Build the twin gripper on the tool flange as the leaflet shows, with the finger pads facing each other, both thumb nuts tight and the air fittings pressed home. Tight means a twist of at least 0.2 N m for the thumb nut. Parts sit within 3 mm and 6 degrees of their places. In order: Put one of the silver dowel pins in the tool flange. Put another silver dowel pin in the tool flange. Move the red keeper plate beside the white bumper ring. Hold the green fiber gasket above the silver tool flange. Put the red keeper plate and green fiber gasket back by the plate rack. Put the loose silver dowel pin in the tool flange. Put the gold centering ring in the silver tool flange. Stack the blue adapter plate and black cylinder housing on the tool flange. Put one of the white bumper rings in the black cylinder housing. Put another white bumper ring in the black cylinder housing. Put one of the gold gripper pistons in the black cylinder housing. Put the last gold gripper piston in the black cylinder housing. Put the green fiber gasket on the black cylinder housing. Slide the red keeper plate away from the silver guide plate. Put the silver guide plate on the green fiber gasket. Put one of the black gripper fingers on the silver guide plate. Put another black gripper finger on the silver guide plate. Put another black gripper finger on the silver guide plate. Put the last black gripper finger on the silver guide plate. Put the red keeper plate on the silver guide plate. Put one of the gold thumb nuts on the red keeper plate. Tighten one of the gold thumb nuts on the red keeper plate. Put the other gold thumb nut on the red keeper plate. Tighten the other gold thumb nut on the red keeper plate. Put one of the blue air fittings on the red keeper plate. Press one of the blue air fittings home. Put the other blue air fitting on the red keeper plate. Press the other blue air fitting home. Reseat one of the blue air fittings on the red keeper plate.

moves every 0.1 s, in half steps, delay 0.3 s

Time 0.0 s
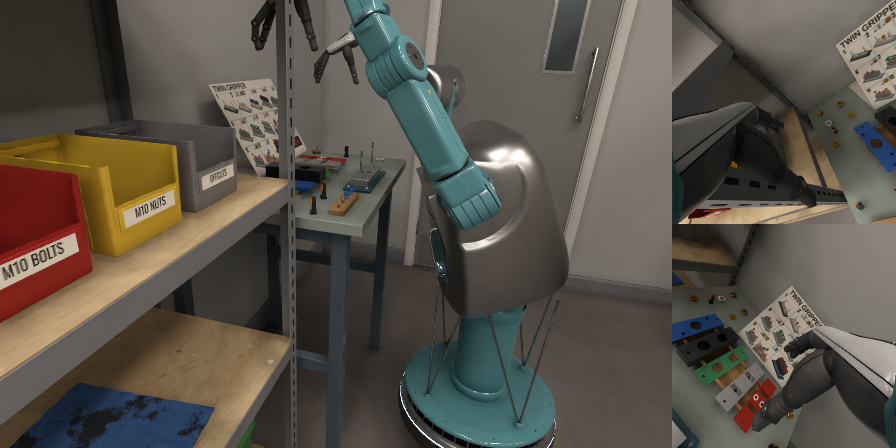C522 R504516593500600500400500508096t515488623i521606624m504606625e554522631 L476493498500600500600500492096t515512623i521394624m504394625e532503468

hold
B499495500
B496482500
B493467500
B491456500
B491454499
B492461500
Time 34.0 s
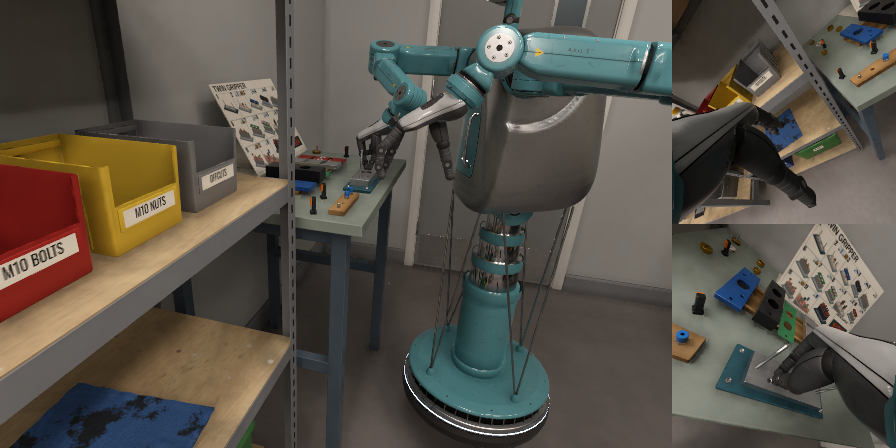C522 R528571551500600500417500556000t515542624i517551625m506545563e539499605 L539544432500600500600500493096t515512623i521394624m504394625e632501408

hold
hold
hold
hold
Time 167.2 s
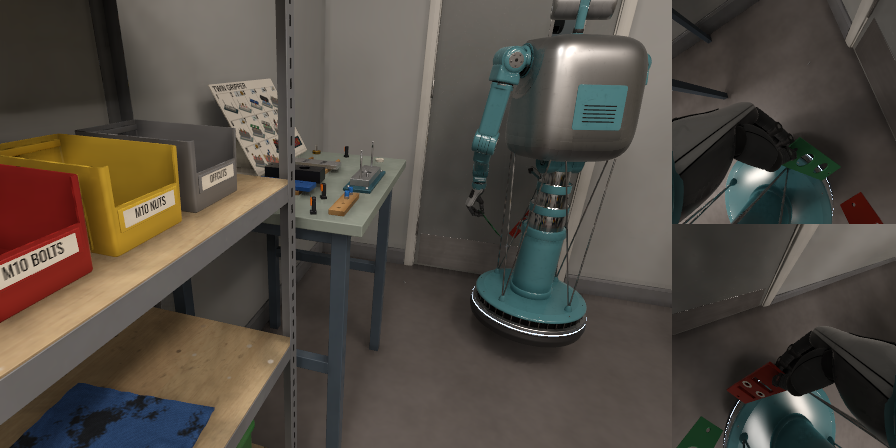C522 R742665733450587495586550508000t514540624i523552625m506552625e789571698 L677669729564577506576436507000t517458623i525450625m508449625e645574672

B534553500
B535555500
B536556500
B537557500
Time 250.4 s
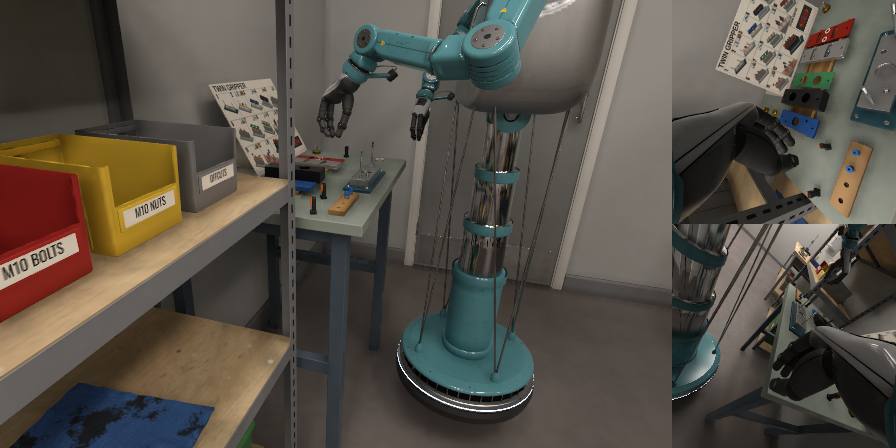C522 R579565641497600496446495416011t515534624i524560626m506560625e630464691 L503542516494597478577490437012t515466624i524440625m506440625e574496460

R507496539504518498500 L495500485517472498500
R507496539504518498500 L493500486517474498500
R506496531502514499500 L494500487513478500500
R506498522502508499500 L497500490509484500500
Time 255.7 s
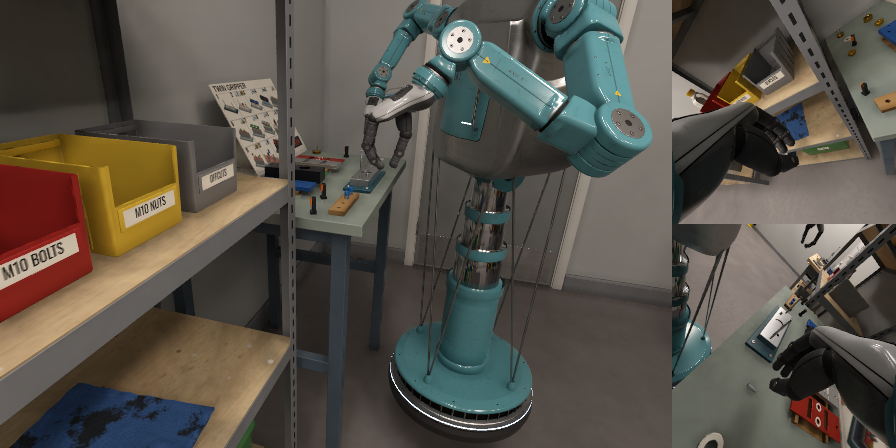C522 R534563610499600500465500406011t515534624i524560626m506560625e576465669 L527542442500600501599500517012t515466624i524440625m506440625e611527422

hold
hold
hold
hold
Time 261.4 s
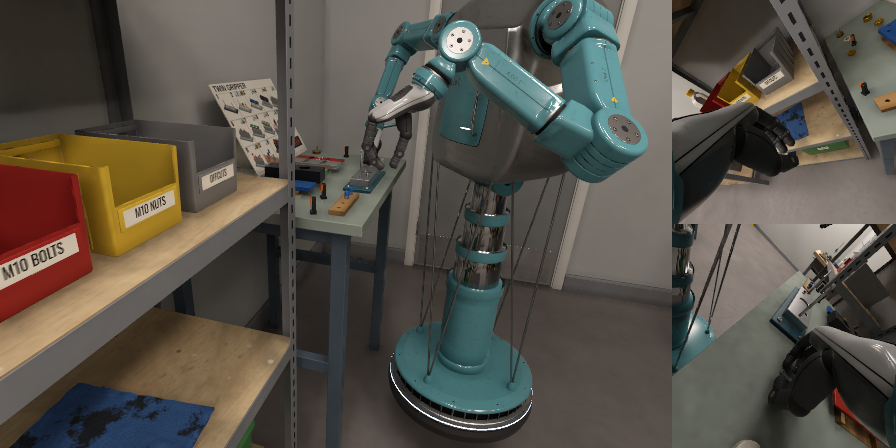C522 R536588609500600500465500406007t518531606i518563607m506544574e566483669 L527542442500600502599500517012t515466624i524440625m506440625e611529422

hold
Ri500496500
Ri500496501
Rt500501500i500496501
Rt500502500i500496501
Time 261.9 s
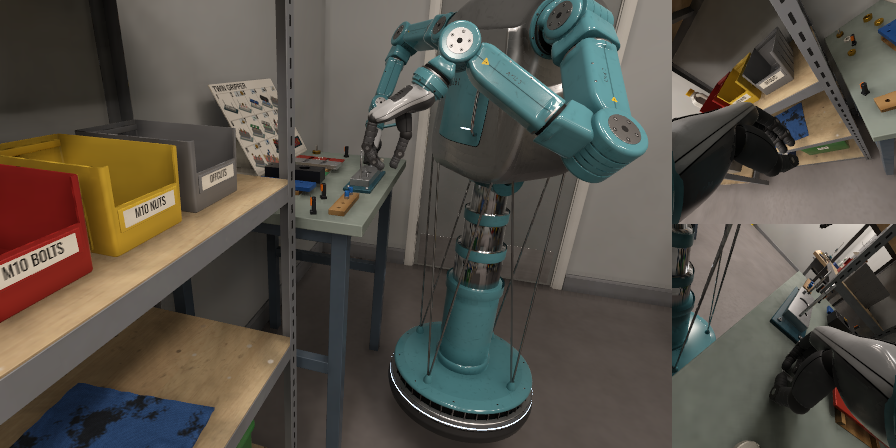C522 R536588609500600500465500406001t518535606i518559607m506544574e566483669 L527542442500600502599500517012t515466624i524440625m506440625e611529422

R501502502t500503500i501495500
R501498502t500499499i500499499
R501494502t501501498i501498498m500500497
R500486500t501502498
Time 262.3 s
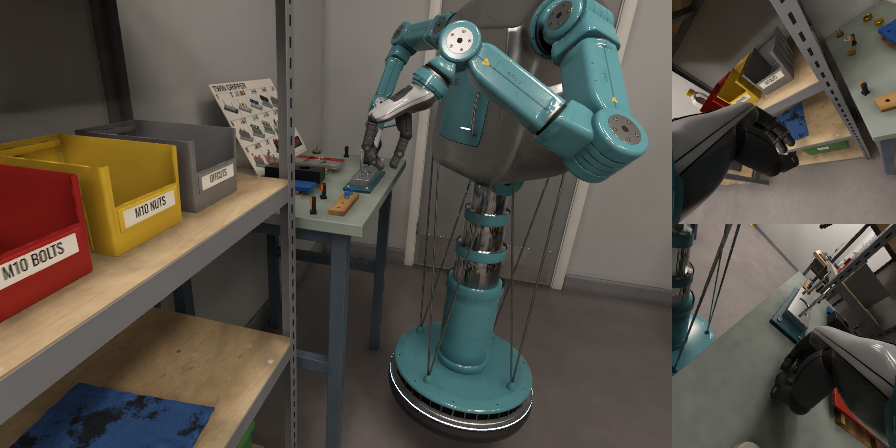C522 R536588609500600500465500406000t517536607i519556608m506544574e566483669 L527542442500600502599500517012t515466624i524440625m506440625e611529422

R500482500t500504498i500497498m500500497
R500482500i500497499m500500497
R500482500t500503499m500500497
R500482500m500500497
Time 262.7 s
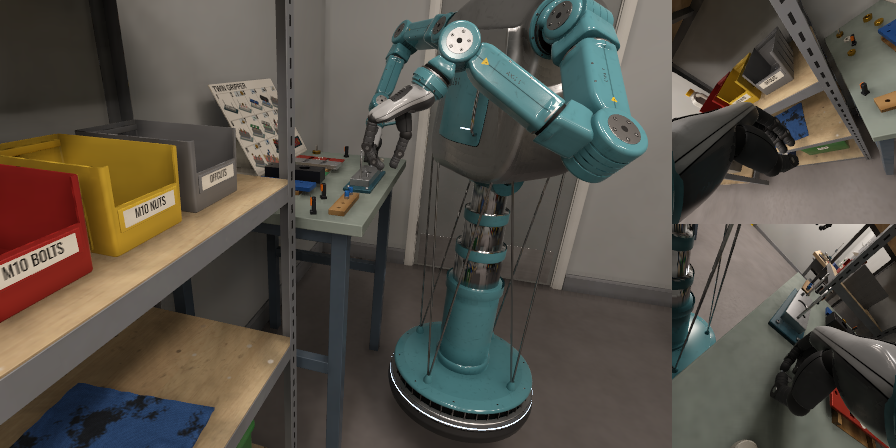C522 R536586610500600500465500406000t518536606i519555607m506544572e567482669 L527542443500600502599500517012t515466624i524440625m506440625e610529422

R500482500m500500497
Rm500500497
R498496501
Rm500500497
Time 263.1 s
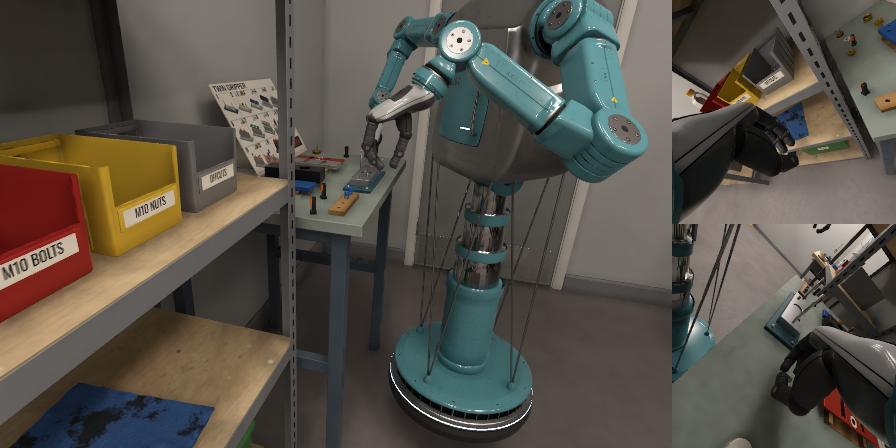C522 R536582610500600500465500406000t518537606i519555608m506544569e568479669 L527542442500600502599500517012t515466624i524440625m506440625e610529422

hold
R500500500499498498500
R496494500497498495500
R490488498497498490500
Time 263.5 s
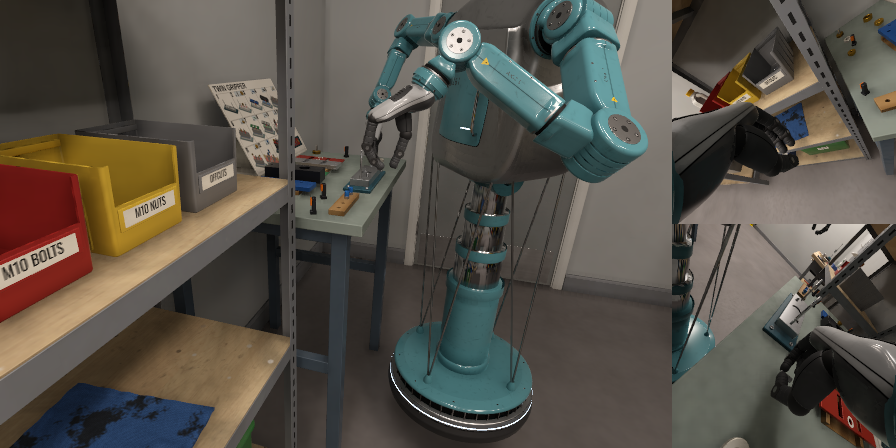C522 R536581610500600500465500406000t518537606i519555608m506544565e569478669 L527542442500600502599500517012t515466624i524440625m506440625e610529422

R484482494498496486500
R480476492497494479500
R478476491496494478500
R479478488496494478500
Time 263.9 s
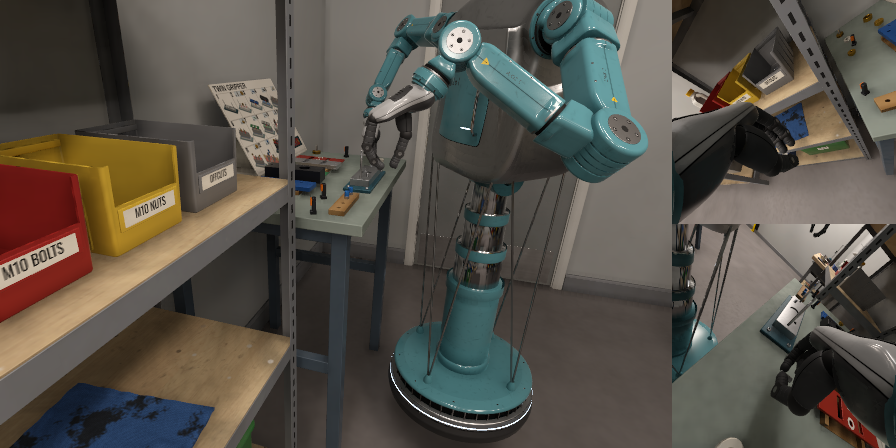C522 R535579609506600498467500406000t518537606i519555608m506544564e569478669 L527542443500600502599500517012t515466624i524440625m506440625e611529422

R480480485496496478500
R480482481496496478500
R481484478496494478500
R482486477494494478500
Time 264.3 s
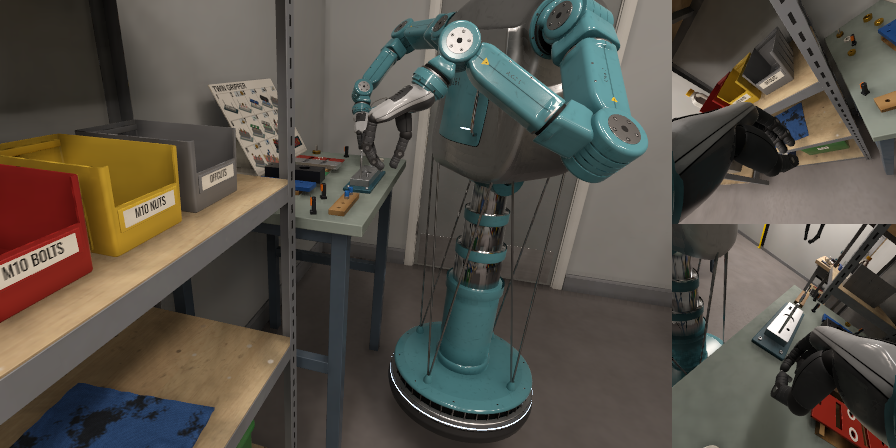C522 R530574606524597496471503404000t518537606i519555608m506544564e565482668 L527542442500600502599500517012t515466624i524440625m506440625e610529422

R483490475494494478500
R483492475496494478500
R484494472496494478500
R486496471497494479500
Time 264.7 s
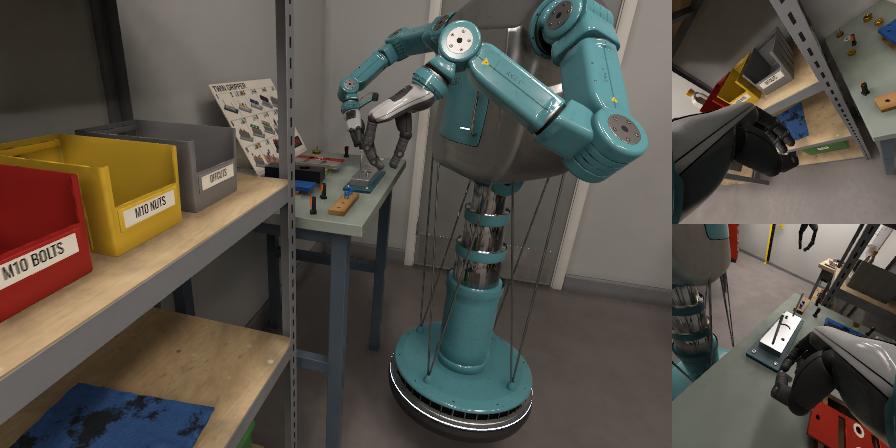C522 R527571602538592494476504403000t518537606i519554608m506544564e561488666 L527542442500600502599500517012t515466624i524440625m506440625e610529422

R486498471497494479500
R488500470496494478500
R489500468496494478500
R492502469496496478500
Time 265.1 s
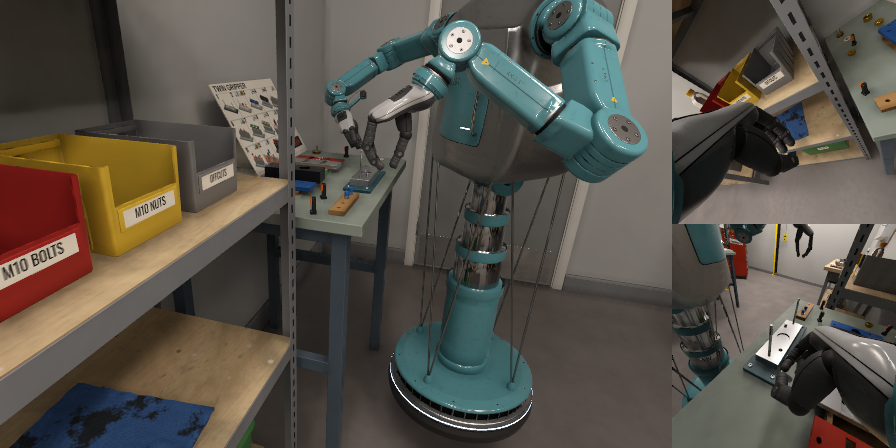C522 R525569596553584493481504402000t518537606i519554608m506544564e553496662 L527542442500600501599500517012t515466624i524440625m506440625e610529422

R493504468496496478500
R494504469496494478500
R496506469497494479500
R498508468497494479500
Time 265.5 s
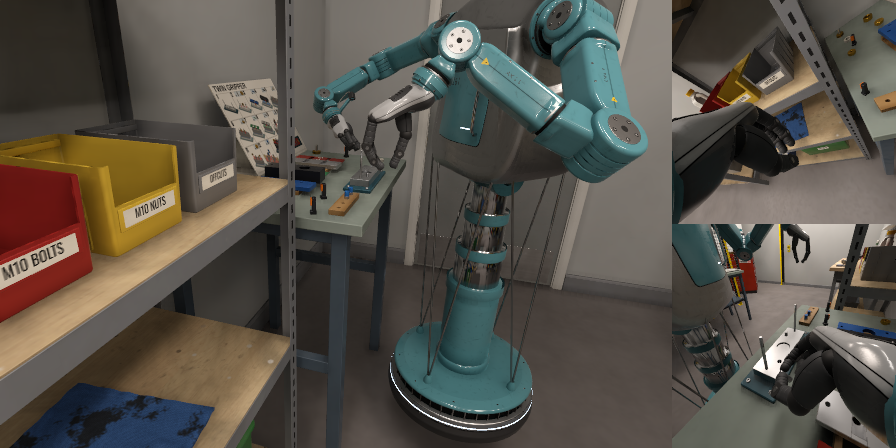C522 R523569588569572493486504401000t518537606i519554608m506544564e544506653 L527542442500600501599500517012t515466624i524440625m506440625e610529422

R499510470494494478500
R500510471494494478500
R504512471496494478500
R505512473497494479500
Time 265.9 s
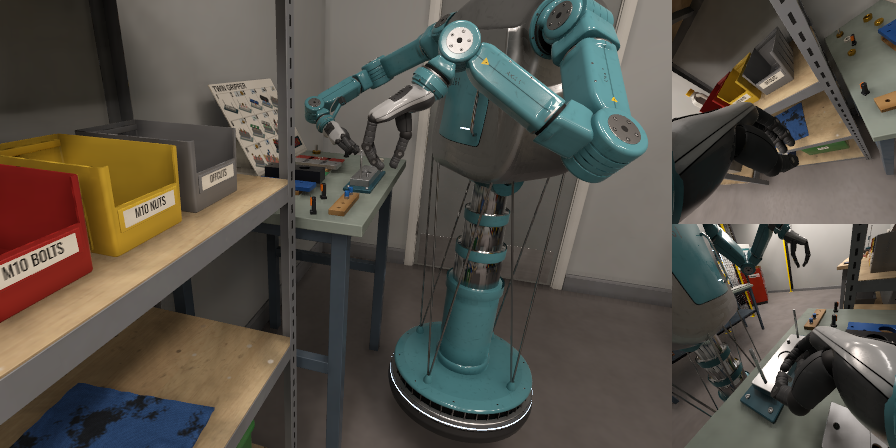C522 R523570582580559494491502400000t518537606i519554608m506544564e538513643 L527542442500600501599500517012t515466624i524440625m506440625e610529422

R506510480497496484500
R506508486498498487500
hold
R501502497
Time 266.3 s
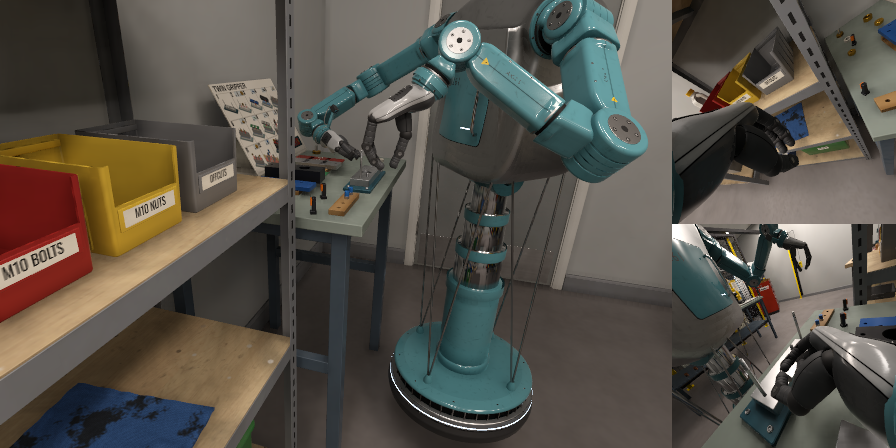C522 R524572576588548496495500400000t518537606i519554608m506544564e535518636 L527542442500600501599500517012t515466624i524440625m506440625e610529422

hold
hold
R504502500499500498500
R508504498499500494500
R513506498499498489500e497504495
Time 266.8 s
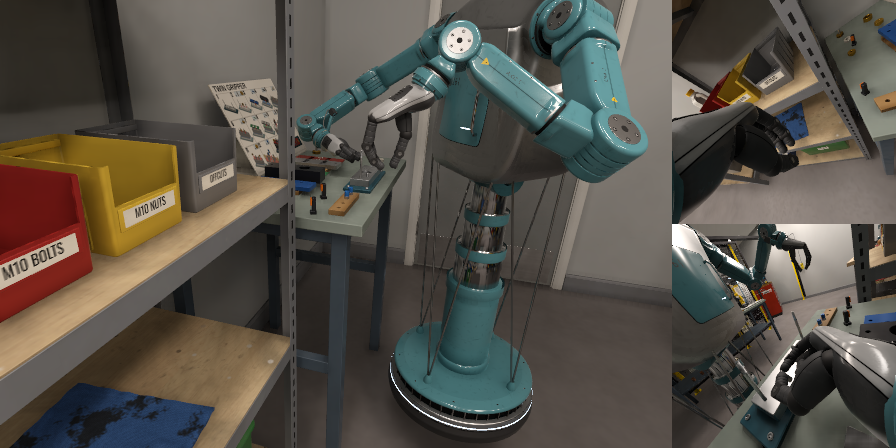C522 R525572575590544496496500400000t518537606i519554608m506544564e534520633 L527542442500600502599500517012t515466624i524440625m506440625e610529422

R517508498499498489500
R519508498499500489500
R519508498498500487500
R513510498i501496498
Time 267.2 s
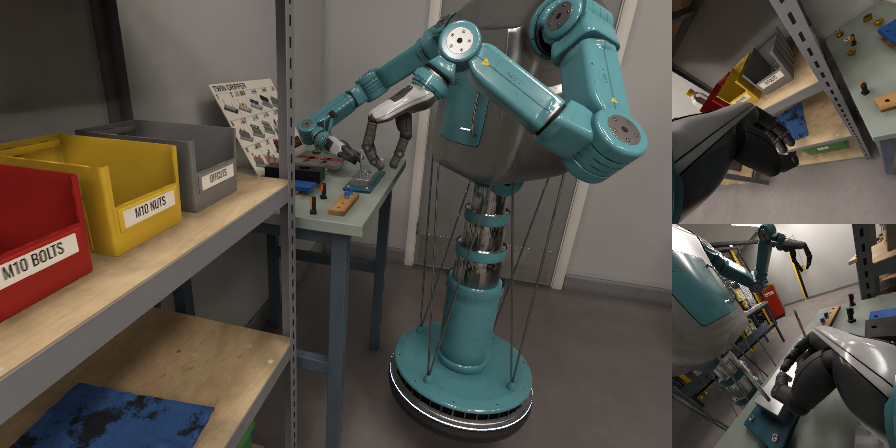C522 R527573575592539497497500400000t518537606i519554608m506544564e534521632 L527542443500600502599500517012t515466624i524440625m506440625e610529421

R508508498
R504506500
R503506501
hold
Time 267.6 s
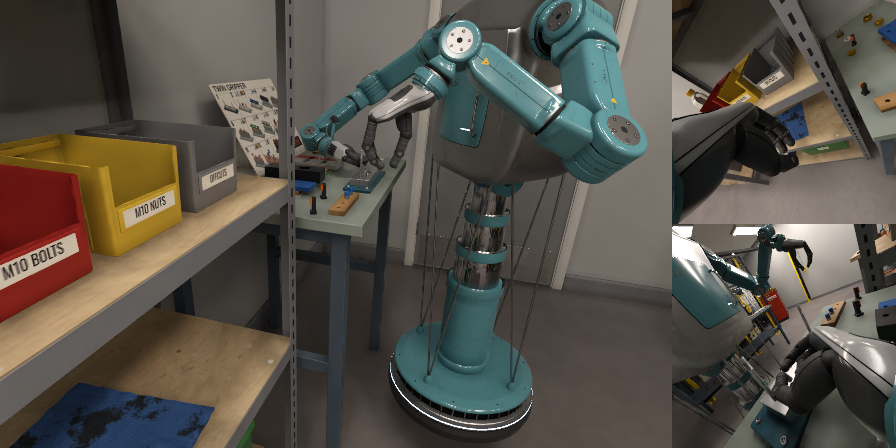C522 R530575574594533497497499400000t518537606i519554608m506544564e535524631 L527542442500600502599500517012t515466624i524440625m506440625e610529421

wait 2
R501502502
R501506502
R500508500
R499506498
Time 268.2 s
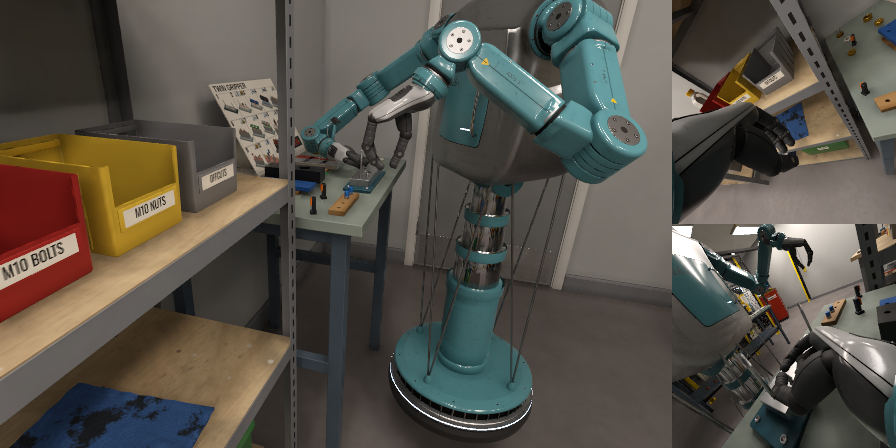C522 R531576574594533497497499400000t518537606i519554608m506544564e535524631 L527542442500600502599500517012t515466624i524440625m506440625e610529421

R497504499
R498504501
R498504501
R500504500
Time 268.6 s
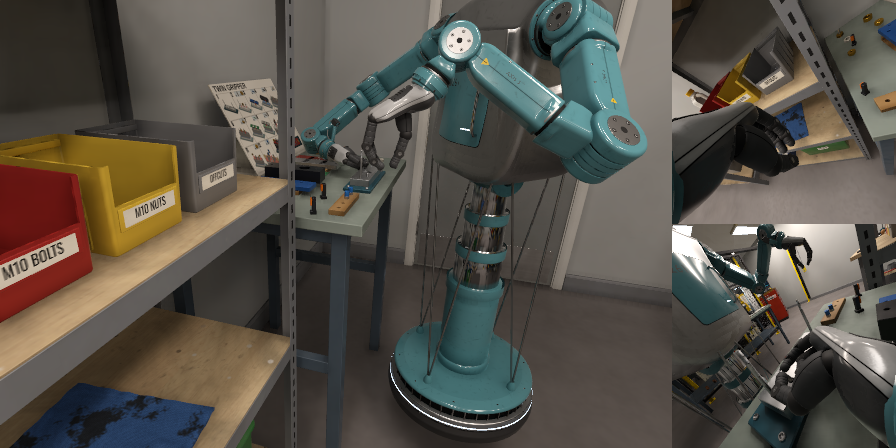C522 R531577575594533496496499400000t518537606i519554608m506544564e535525630 L527542442500600502599500517012t515466624i524440625m506440625e610529421

hold
hold
R498504501
R498506501
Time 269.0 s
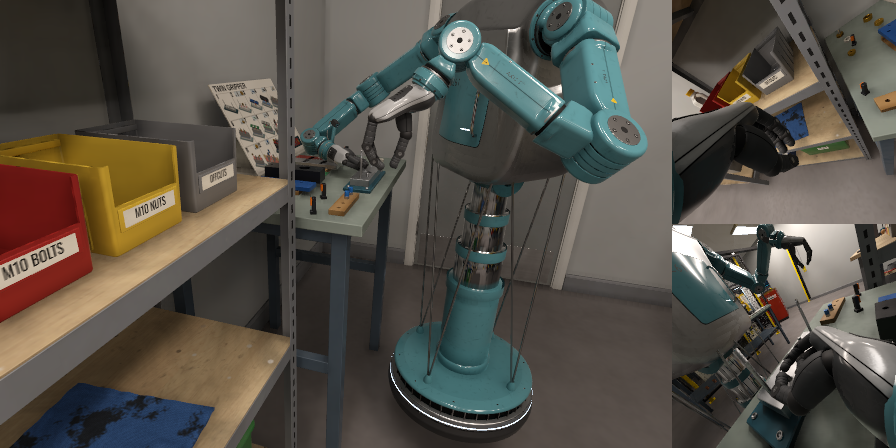C522 R530578575594533497497499400000t518537606i519554608m506544564e535525629 L527542442500600502599500517012t515466624i524440625m506440625e610529421

hold
R496504502
R494504501
R494504501
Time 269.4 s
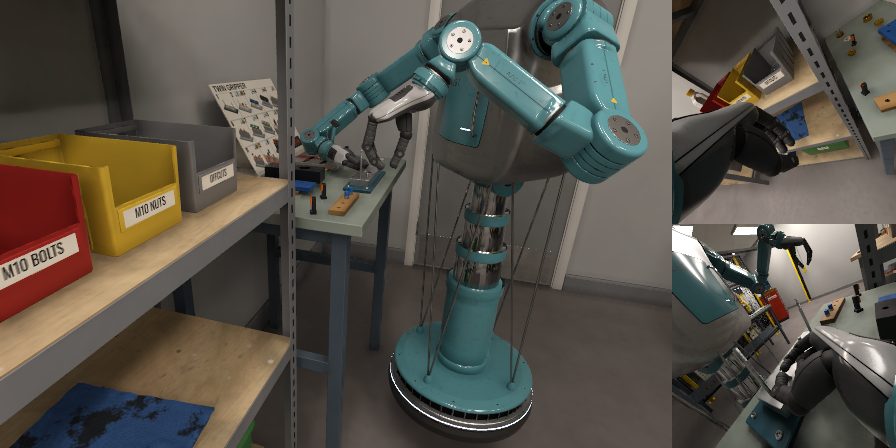C522 R530578574594533496497499400000t518537606i519554608m506544564e535525629 L528542442500600502599500517012t515466624i524440625m506440625e610529421

hold
R496504502
hold
hold
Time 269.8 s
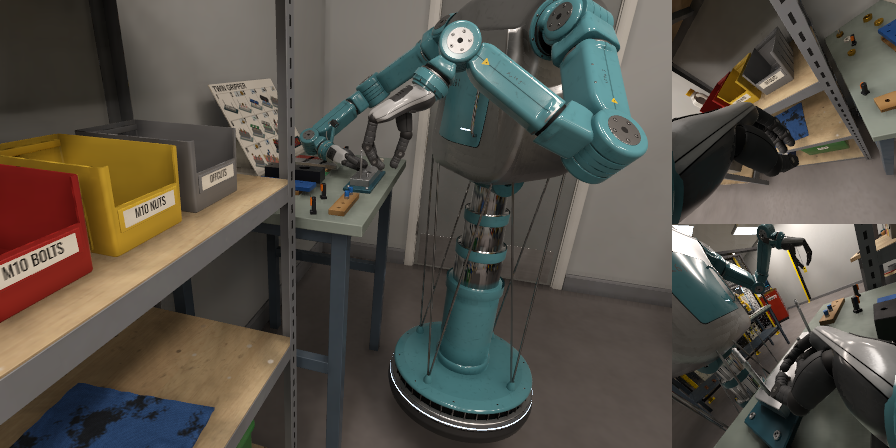C522 R530578574594533496497499400000t518536606i519554608m506544564e535525628 L528542442500600502599500517012t515466624i524440625m506440625e610529421

R499504503
R497504504
hold
hold
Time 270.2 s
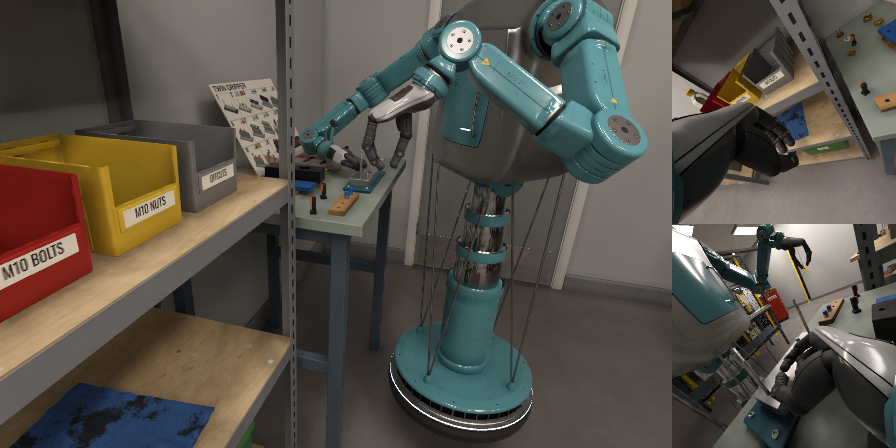C522 R529578574594534496497499400000t518536606i519554608m506544564e534525628 L528542442500600502599500517012t515466624i524440625m506440625e610529421

hold
hold
R503502501501500497500t500502500i500498499
Rt501500500i500499500
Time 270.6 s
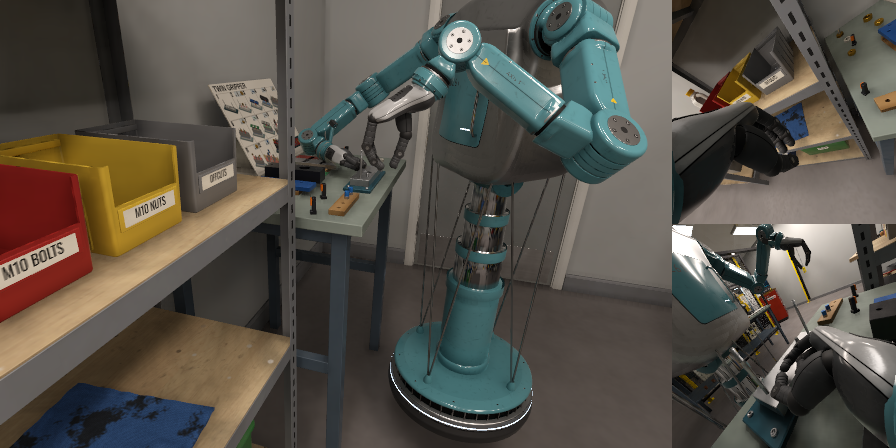C522 R529578575594533496496499400000t518536606i519554608m506544564e534525628 L527542442500600502599500517012t515466624i524440625m506440625e610529421

Rt500499500i500501500
Rt500498500i500502500
Rt500497500i500503500
Rt500496500i500504500
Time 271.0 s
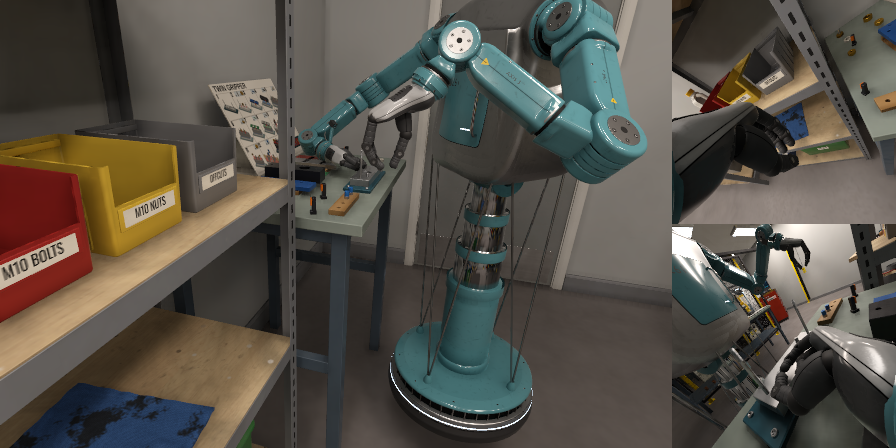C522 R529578575594533496496499400000t518536607i519554608m506544564e534526627 L527542442500600502599500517012t515466624i524440625m506440625e610529421

Ri499506500m500499503
Rm500499506
Rm500500506
Rm500500506
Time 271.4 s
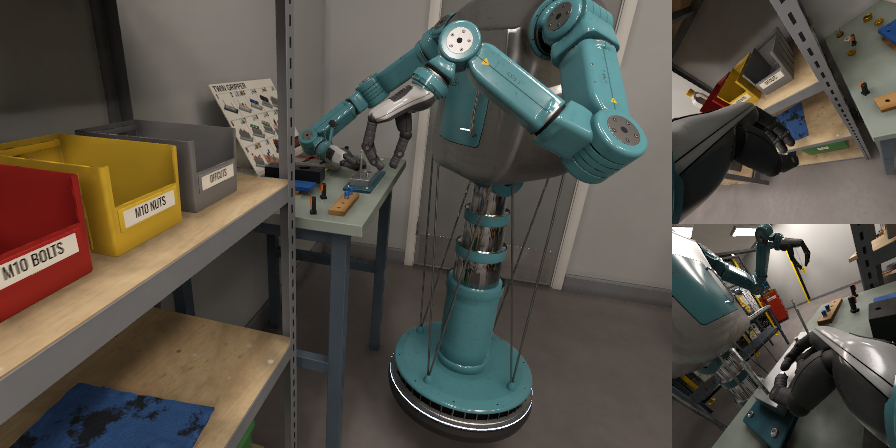C522 R529578575594533496496499400003t518533606i519558608m506544564e534526627 L527542442500600502599500517012t515466624i524440625m506440625e610529421

Rm500503509
Rm500503509
Rm500503509
hold
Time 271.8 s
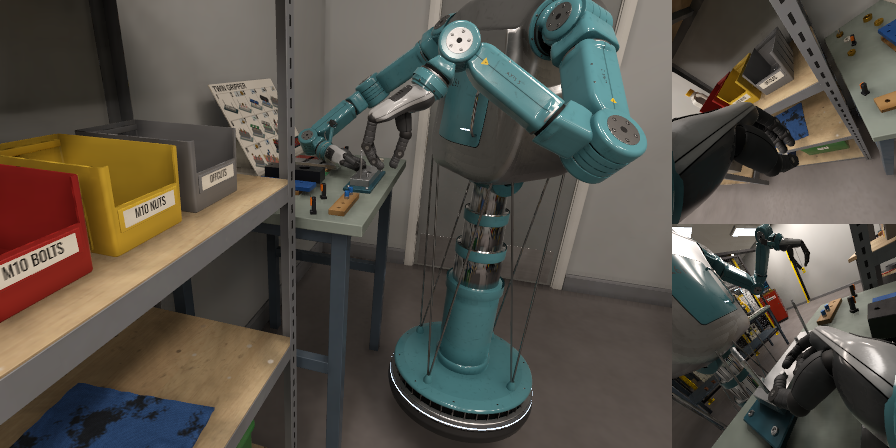C522 R528578575594533496496499400005t518532606i518562608m506542571e534525628 L527542443500600502599500517012t515466624i524440625m506440625e610529421

R505504497
R505500497m500501503
R504492498
R502480499503498501500
R497470504503502505500
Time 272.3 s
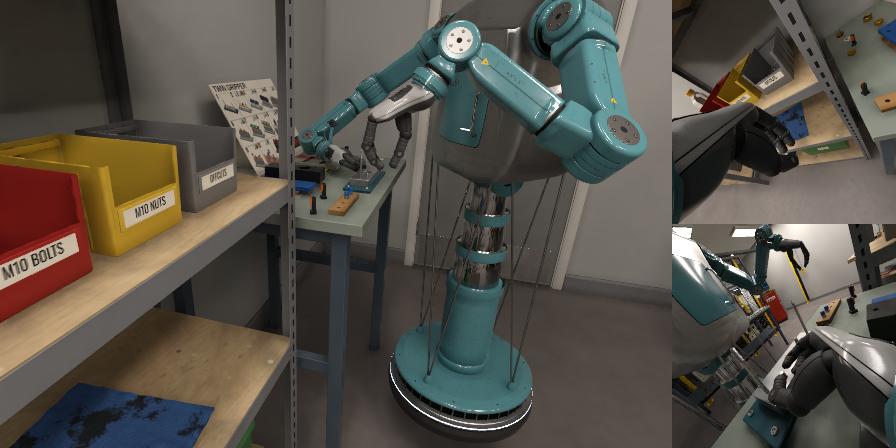C522 R528578575594533495495499400006t518532606i518562608m506544578e534525628 L527542443500600502599500517012t515466624i524440625m506440625e610529421

R493464508505506511500m500500498
R491464509508510521500m500499498
R492466511510512526500m500499498
R493466512509512529500m500499498
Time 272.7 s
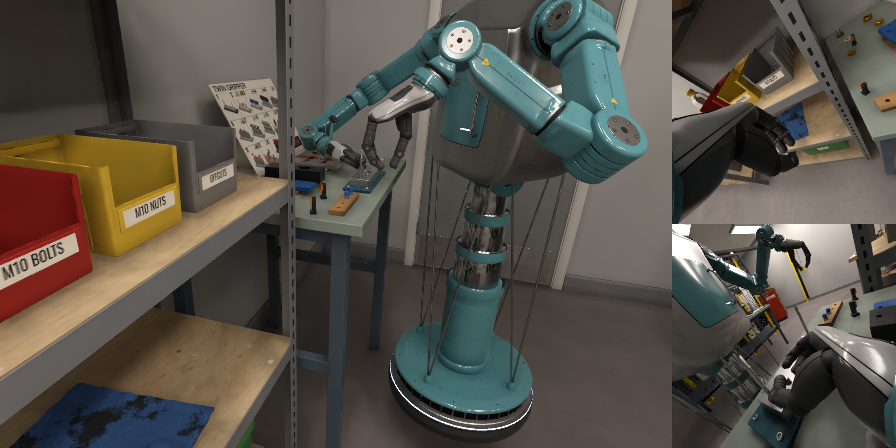C522 R528574575594535496495500400006t518532606i518562608m506544580e535523631 L527542442500600502599500517012t515466624i524440625m506440625e610529421

R492468515509512529500m500499498e522446554
R491470518509514529500m500499498
R491472522509514529500m500500498
R492474524509514529500
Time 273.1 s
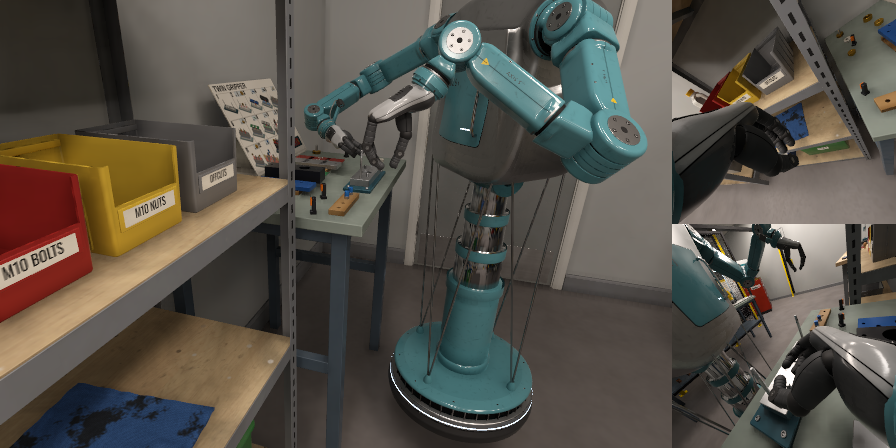C522 R526567577585552492487505401006t518532606i518562608m506543578e538514644 L527542442500600502599500517012t515466624i524440625m506440625e610529421

R492476526511514528500
R492476528511512528500m500500499
R492476530509512529500
R493480532509512529500
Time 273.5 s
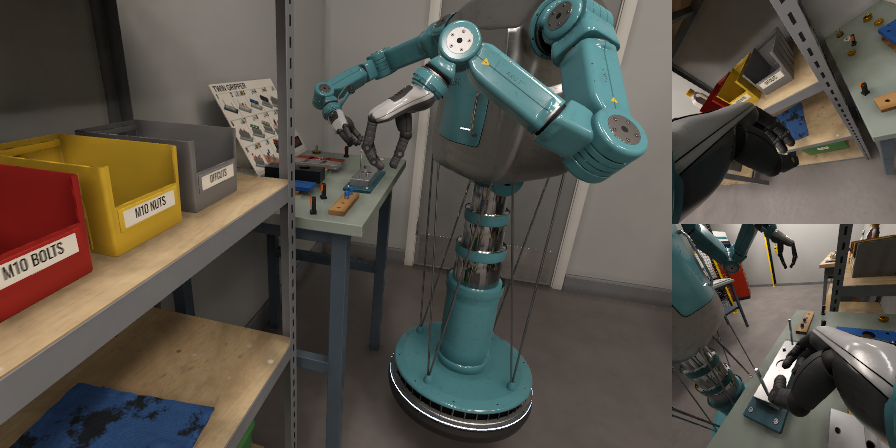C522 R524562582571570488475508403006t518532606i518562608m506543576e544503654 L527542442500600502599500517012t515466624i524440625m506440625e610529421

R495482536511514528500
R493484537511514528500
R495484540509512529500
R496484542509512529500
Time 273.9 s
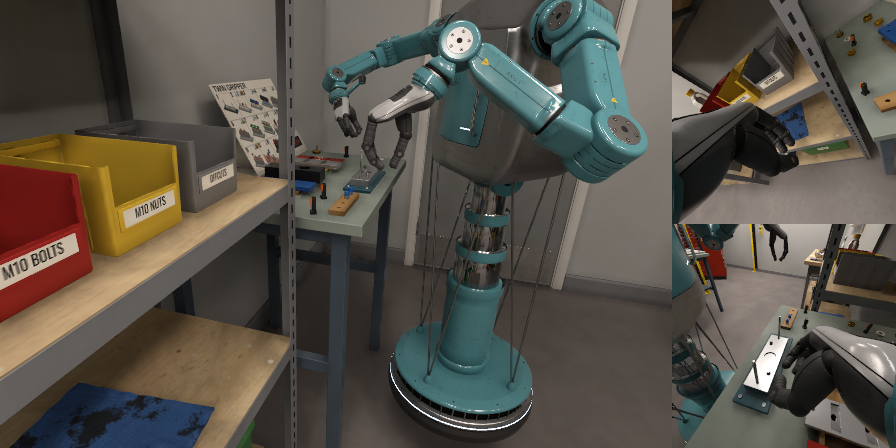C522 R521557589550586489463509408006t518532606i518562608m506543575e555490664 L527542442500600502599500517012t515466624i524440625m506440625e610529421

R497486546509512529500
R500488547511512528500
R501490548511514528500
R503490552509514529500
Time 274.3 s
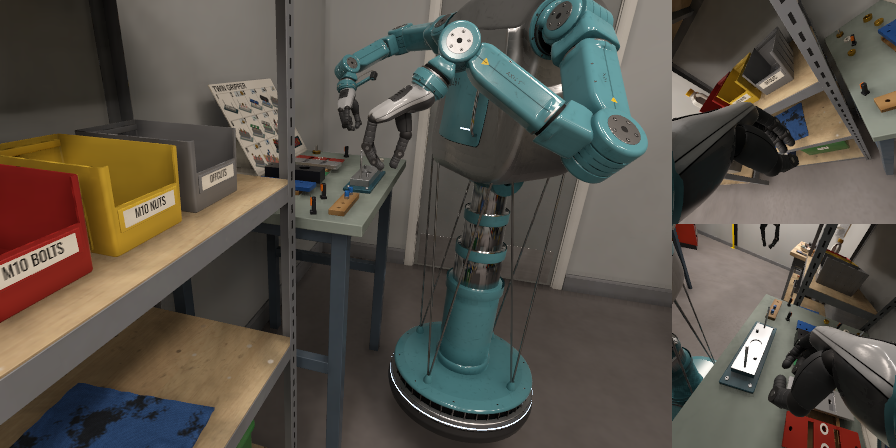C522 R519554598529595492452507413006t518532606i518562608m506543575e566479669 L527542442500600502599500517012t515466624i524440625m506440625e610529421

R504492549508510525500
R503494539507508519500
R502496523506506513500
hold
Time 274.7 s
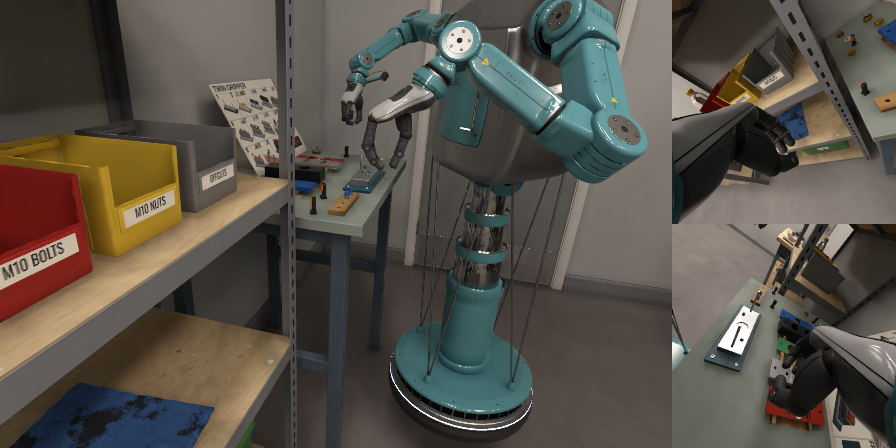C522 R519552608510599497443503418006t518532606i518562608m506543575e576471670 L527542442500600502599500517012t515466624i524440625m506440625e610529421

hold
hold
L493502519t500506500i500494501m500494500
L488504539500502500500t500512500i500489501m500489500
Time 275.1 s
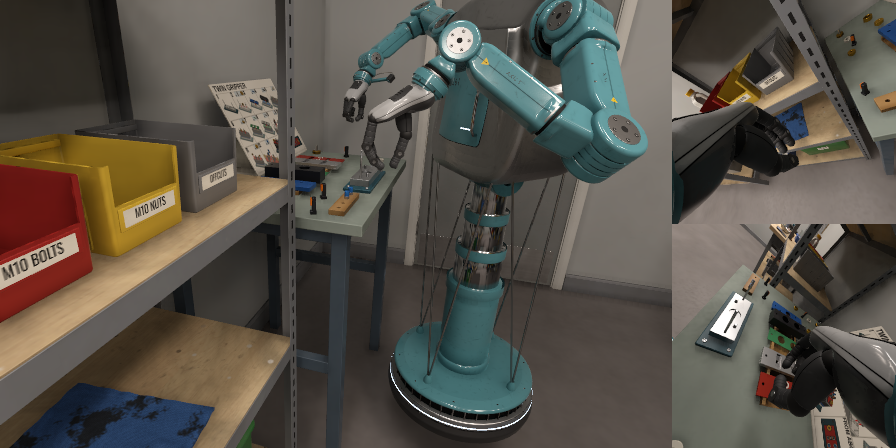C522 R519551614499600500440500420006t518532606i518562608m506543575e581465670 L527542442500600502599500517012t515466624i524440625m506440625e610529421

L480508561t500516500i500484500m500484500
L472510576500502500500t500516500i500485500m500485500
L469510584500502500500
L470510585500504500500
